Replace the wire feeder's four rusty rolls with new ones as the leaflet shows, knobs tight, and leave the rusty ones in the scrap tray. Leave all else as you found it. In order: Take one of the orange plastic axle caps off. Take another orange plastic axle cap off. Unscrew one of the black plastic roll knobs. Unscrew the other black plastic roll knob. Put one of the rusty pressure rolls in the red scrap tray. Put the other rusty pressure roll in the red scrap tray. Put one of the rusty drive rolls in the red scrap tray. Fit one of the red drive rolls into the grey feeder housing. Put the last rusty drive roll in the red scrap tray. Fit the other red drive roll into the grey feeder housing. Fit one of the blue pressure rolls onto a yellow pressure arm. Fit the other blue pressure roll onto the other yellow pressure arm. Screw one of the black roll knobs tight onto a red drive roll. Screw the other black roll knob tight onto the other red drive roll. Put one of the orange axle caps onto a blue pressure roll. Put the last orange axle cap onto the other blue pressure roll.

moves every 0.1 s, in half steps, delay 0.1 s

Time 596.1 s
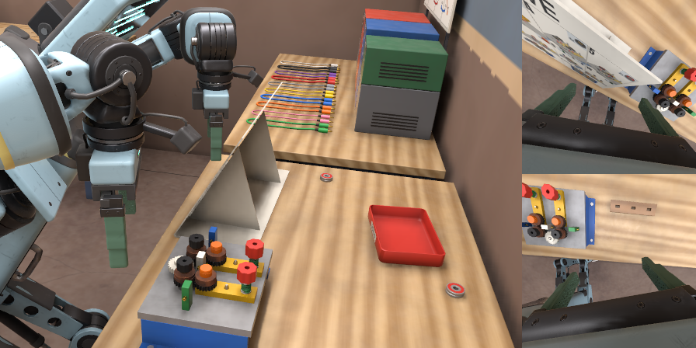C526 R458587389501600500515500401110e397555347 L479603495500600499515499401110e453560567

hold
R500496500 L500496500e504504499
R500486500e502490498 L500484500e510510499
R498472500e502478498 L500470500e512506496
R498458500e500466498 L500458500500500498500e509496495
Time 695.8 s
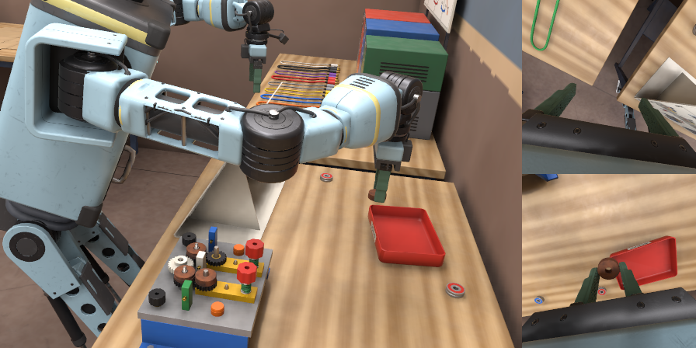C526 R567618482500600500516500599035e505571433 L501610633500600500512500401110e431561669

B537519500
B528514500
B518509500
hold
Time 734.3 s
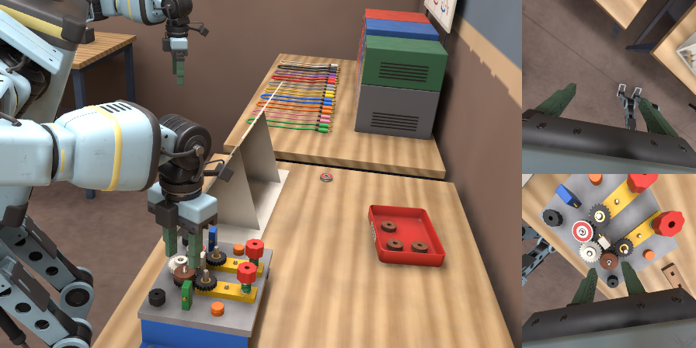C526 R472626429501600501581500441042e412557381 L439610639500600500526500403110e367561667

R500530502
R500524500500500500500
R500516500
R500506500
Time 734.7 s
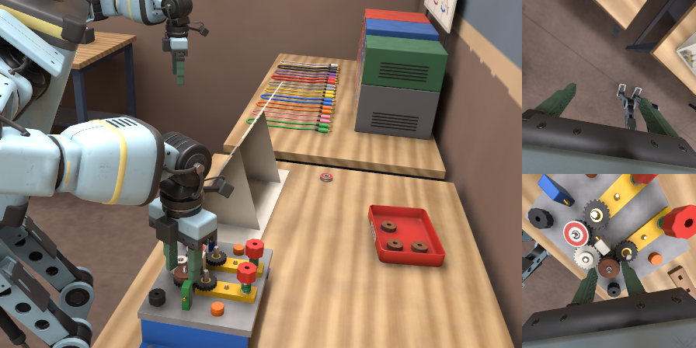C526 R472633429500600501580500440042e414558381 L439610639500600500526500403110e367561667

hold
hold
R500500500500500500460
R500500500500500500460
R500500500500500500460
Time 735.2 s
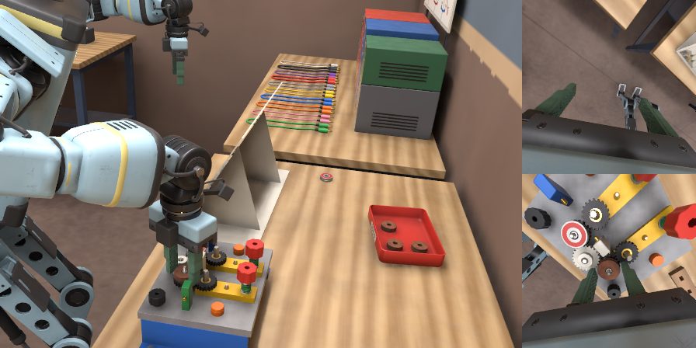C526 R472634429500600501580500440042e414559382 L439610639500600500526500403110e367561667

R500500500500500500490
R500496500500500500490
R500488500500500500490
R500474500
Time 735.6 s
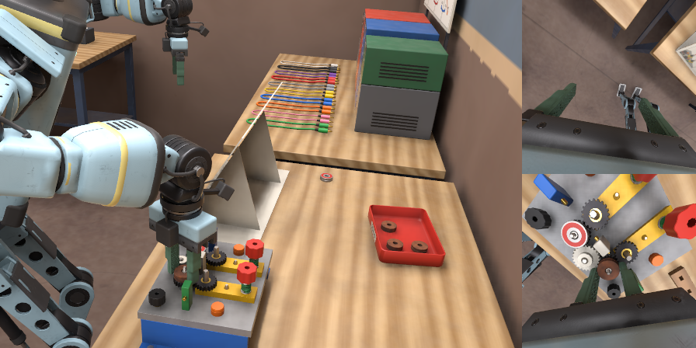C526 R472633429500600501580500440035e414559381 L439610639500600500526500403110e367561667

R500460500
R510452508500506500500
R527450519500516500500
R547462536500524500500
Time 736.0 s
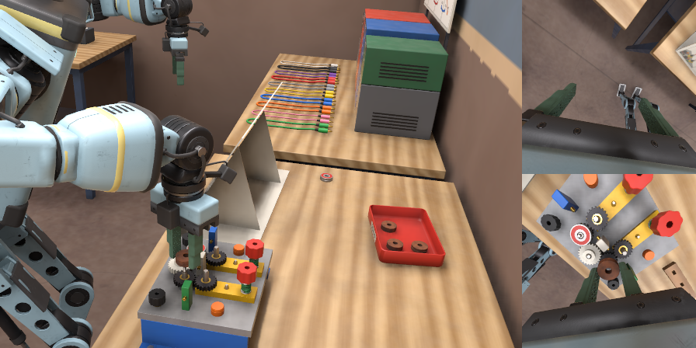C526 R473624430501600501578500437035e413557381 L439610639500600500526500403110e367561667

R570482553498526500500
R584496563498526500500e600570544
R588500565500524500500e600558556
R588500565500524498500e592548563
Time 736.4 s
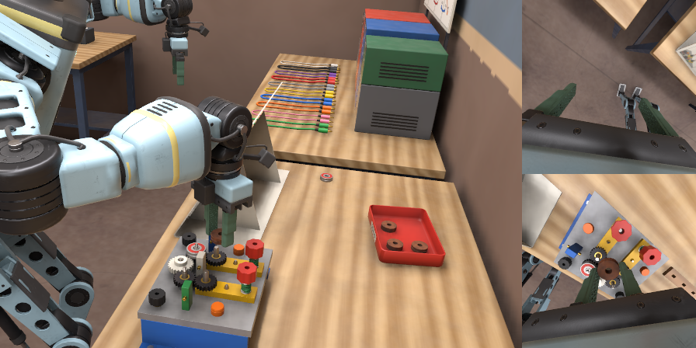C526 R489620441500600501564500424035e430570388 L439610639500600500526500403110e367561667

R585502567498526498500e589540571
R586500567498526498500
R586500565500526500500
R584512563500526500500
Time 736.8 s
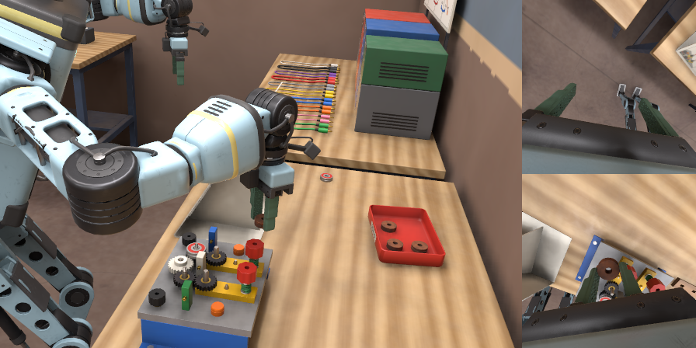C526 R507621456500600500549500413035e449578403 L439610639500600500526500403110e367561667

R578534557500526498500
R570554551498526498500
R562568546498526498500
R549566536500524498500
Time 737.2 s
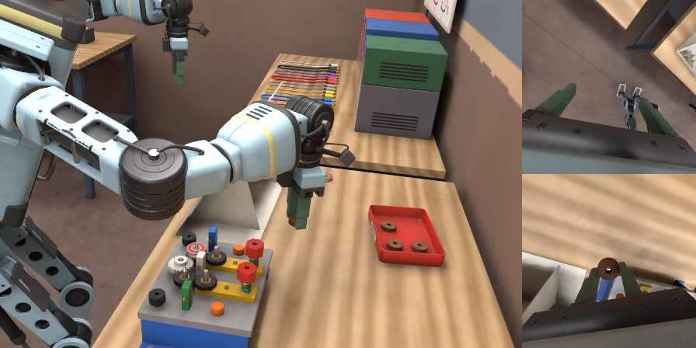C526 R524629468499600500530500405035e462584421 L439610639500600500526500403110e368561667

R537554527500524498500
R523534515500520498500
R508516504500510498500
hold
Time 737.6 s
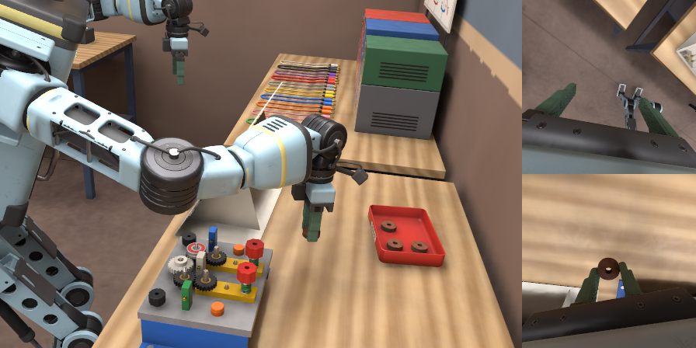C526 R531639473499600500515500401035e466588432 L439610639500600500526500403110e367561667

hold
hold
B503498502
B511494508
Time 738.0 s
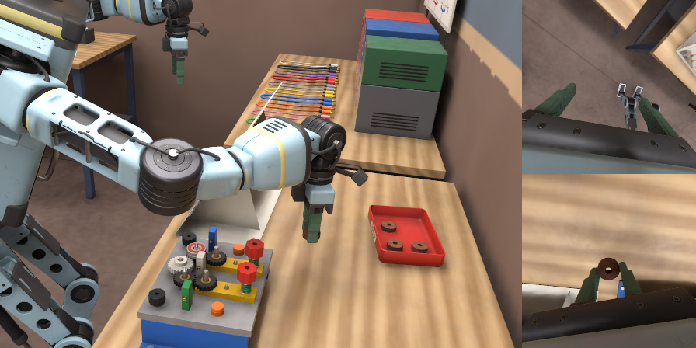C526 R531639473500600500514500401035e466588432 L439610639500600500526500403110e367561667

B521487516
R506504500 B532480524
B542475531
B549471537
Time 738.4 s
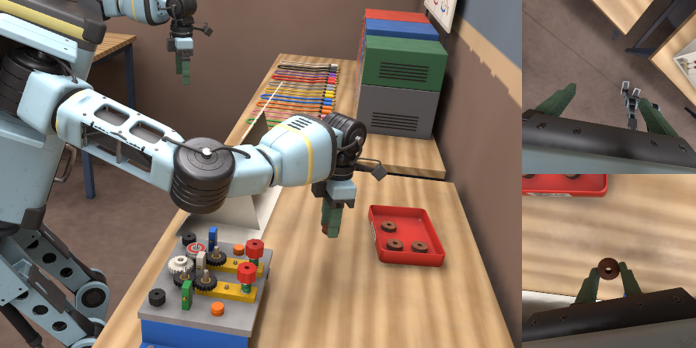C526 R545638479500600500520500402035e479588434 L444610639500600500531500405110e370561664

B553469539
B554469540
B552470539
B548472537
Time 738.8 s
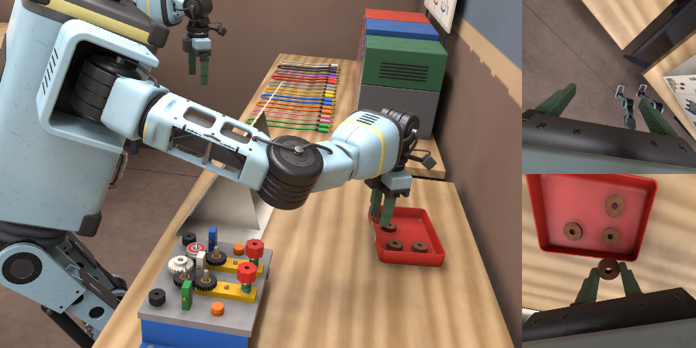C526 R575639495500600500532500405035e514588442 L455610641500600500542500409110e379561658

B541476531
B532481525
B523486517
B511493509
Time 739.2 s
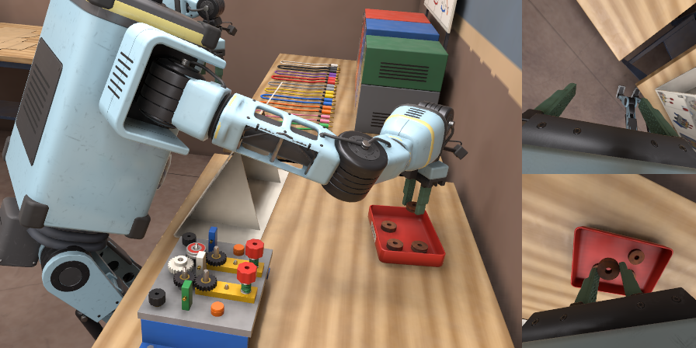C526 R595639509499600500540500408035e542588451 L464610644500600500550500413110e386561653

hold
hold
hold
hold
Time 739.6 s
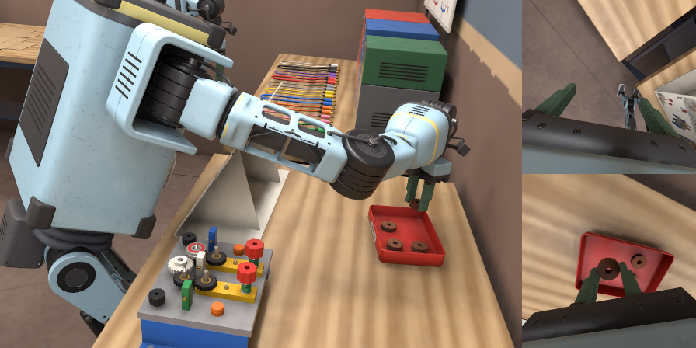C526 R596638510500600500541500409035e546588453 L463610644500600500551500414110e387561652

hold
hold
hold
hold
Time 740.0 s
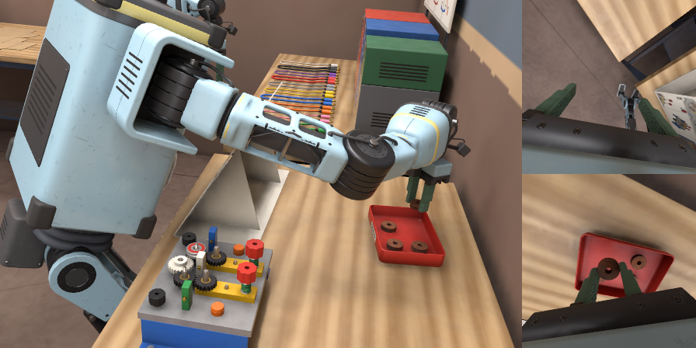C526 R597639510500600500541500409035e546588453 L464610644500600500551500414110e387561652

hold
R500504500
R498524501
R493544502
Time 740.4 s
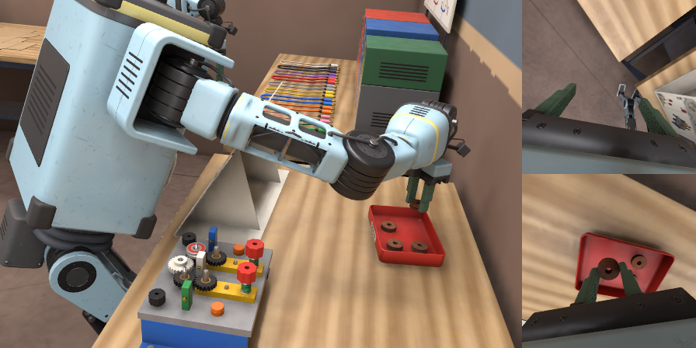C526 R597640510500600500541500409035e546588453 L464610644500600500551500414110e387561652

R495556503
R498556501
R500546500
R500538500
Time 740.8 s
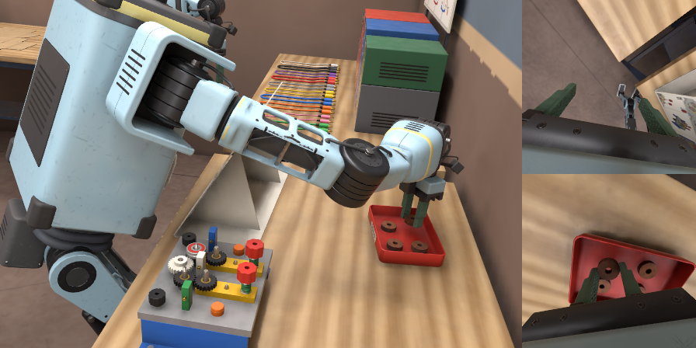C526 R596651511500600500541500409035e544593454 L464610644500600500551500414110e387561652

R500526500
R498516500
hold
hold
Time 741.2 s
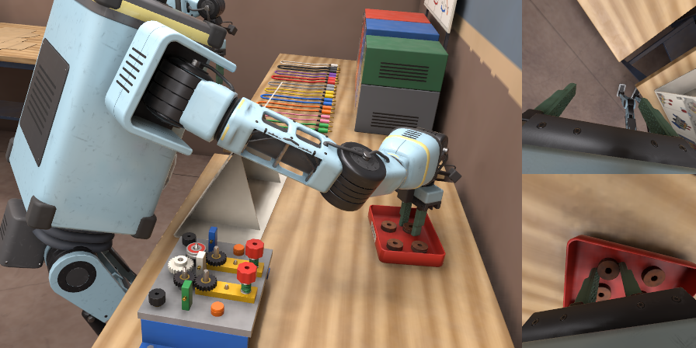C526 R596656511500600500541500409035e543595455 L464610644500600500551500414110e387561652

hold
R500504498500500500510
hold
hold
hold
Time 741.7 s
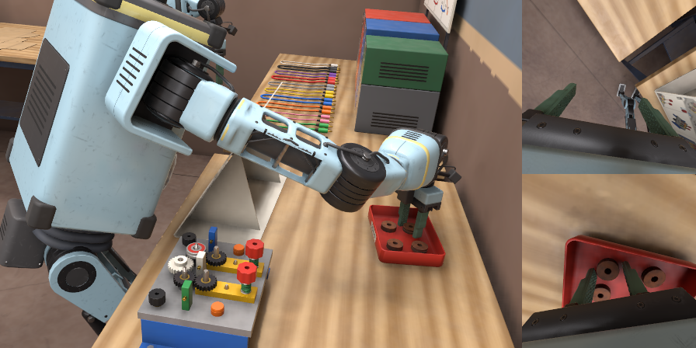C526 R596656510500600500541500409045e543595455 L464610644500600500551500414110e387561652

R500494500
R500484500
R500468500
R500452502
R493444513500498500500
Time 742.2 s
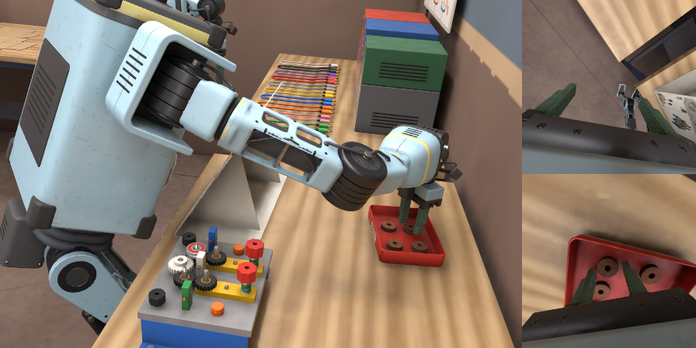C526 R596653510500600500541500409045e544594454 L464610644500600500551500414110e387561652

R479448534500496500500
R465464559500496500500e507486529
R452484579498494500500
R445496590498494500500
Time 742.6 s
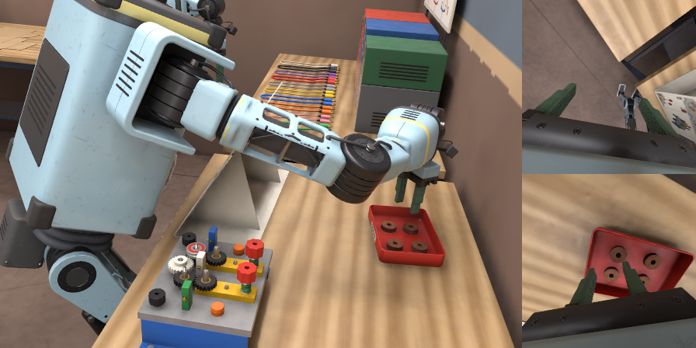C526 R592642518500600500543500410045e545591456 L464610644500600500551500414110e387561652

R442502593500494500500
R444500594500494500500
R445504592500494500500
R443506591500494500500
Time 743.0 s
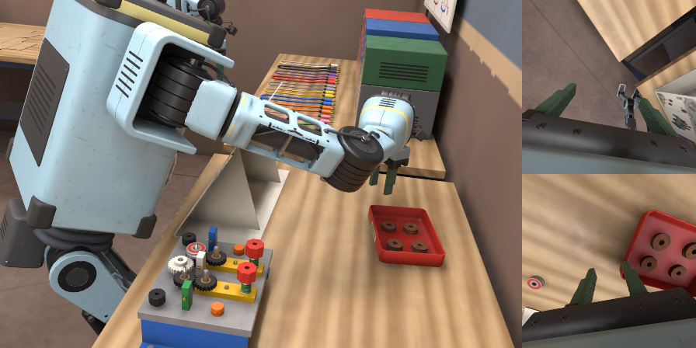C526 R580642537501600499547499412045e544592470 L464610644500600500551500414110e387561652

R443510591500494500500e485500572
R445510592500494500500
R445508592500494500500
R445510592500494498500
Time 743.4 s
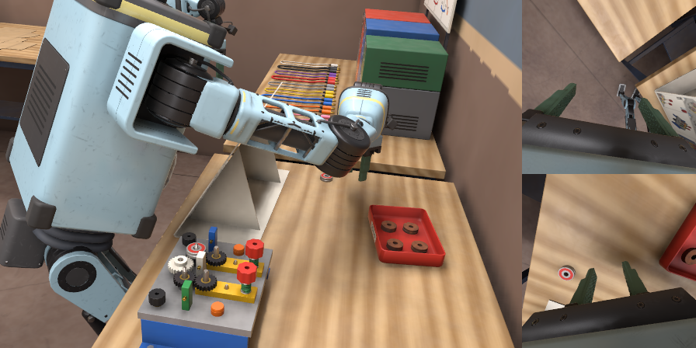C526 R567644558500600499551499414045e540593486 L464610644500600500551500414110e387561652

R445510590502494499500
R453508577502494500500
R465504557500494500500
R479502534
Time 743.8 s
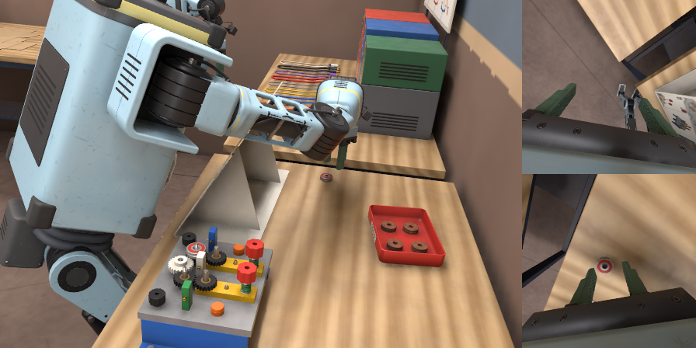C526 R556646577500600499555499416045e533592504 L464610644500600500551500414110e387561652

R492502515
R500502502
R500500500
hold
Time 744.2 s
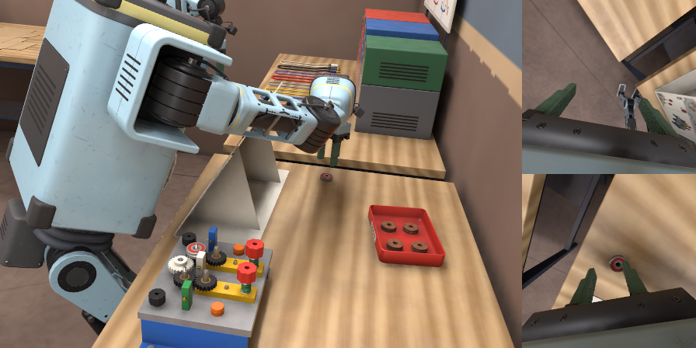C526 R553646581501600499556499417045e530591508 L464610644500600500551500414110e387561652

R498500489500500500504
R500500467
R501512463e523516456
R501532480e508514477
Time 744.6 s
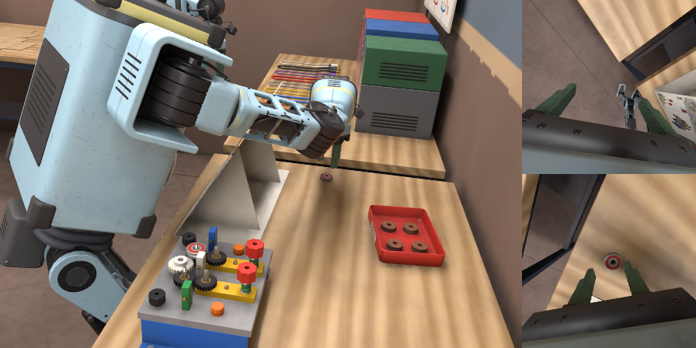C526 R553647577501600499556499417049e532593504 L464610645500600500551500414110e387561652

R499544496500498500500
R500540502
R500532500
R500520500
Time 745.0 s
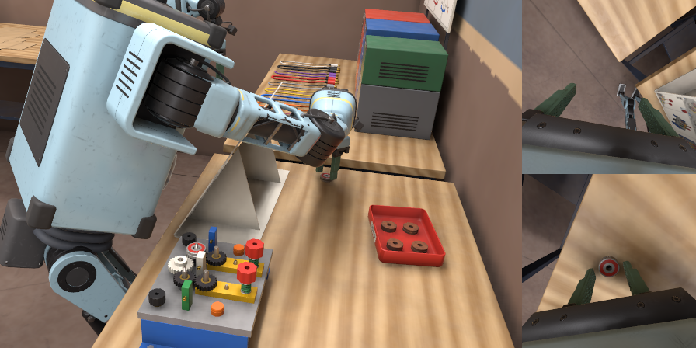C526 R553655576501600499556499417049e532596502 L464610645500600500551500414110e387561652

R500512500
hold
hold
hold
R500500500500500500460
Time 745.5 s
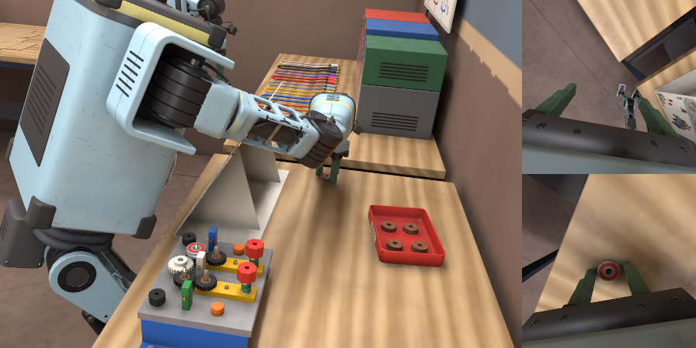C526 R553657576501600500556499417049e531598502 L464610644500600500551500414110e387561652

R500500500500500500460
R500500500500500500460
R500500500500500500464
hold
